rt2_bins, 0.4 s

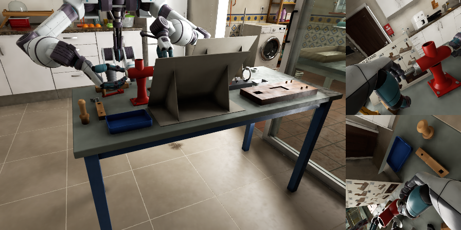R 816 -131 929, -3 100 0, 42 2 -91, 17, tips 21 39 154, 34 77 155, 9 77 155. L 773 95 920, 26 -4 -97, -97 -2 -26, 56, tips 21 -20 153, 34 -96 154, 9 -96 154. Base. Camera 1776 -274 1230, -81 34 -47, 37 93 1

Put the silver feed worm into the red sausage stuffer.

0 128 128 128 128 128 128 217 128 129 127 128 128 128 128 128 128 128 122 128 128 128 128 136 128 128 128 128 128 128 128 128 128 128 128 128
